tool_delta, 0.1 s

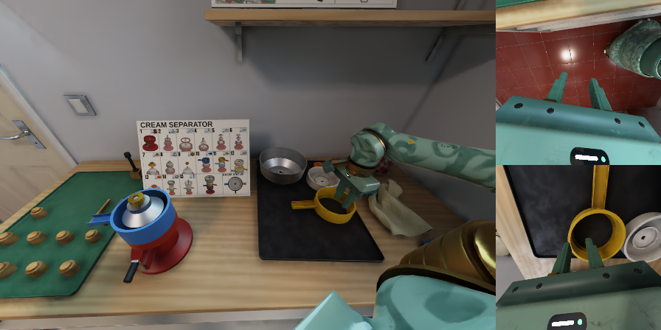R 299 407 346, 0 100 0, -21 0 98, 28. L -524 385 -22, 0 100 0, 95 0 -32, 42. Base. Head -32 38. Camera 513, 0 61 79, 100 0 0

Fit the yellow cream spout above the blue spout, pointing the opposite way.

R509530491500500465506 L500500500500500500500 B500500500
